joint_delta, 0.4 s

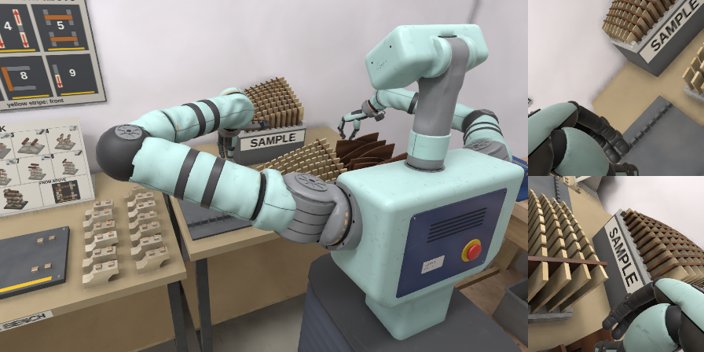R joints 70 73 -52 93 111 -66 10, 582 -261 154, 4 1 -100, 75 66 4, 12, tips 12 26 105, 18 51 105, 3 51 105. L joints 97 90 -74 131 98 -84 93, 461 241 221, 1 0 -100, -100 0 -1, 12, tips 13 -27 105, 18 -51 105, 3 -52 105. Torso joints 231. Base. Camera -317 493 658, 77 -36 -52, -40 -91 4

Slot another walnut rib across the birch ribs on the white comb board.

R513523457488401538656500t500500500i500500500m500500500 L498499499500498501500501t500500500m500500500 T501 B500500500
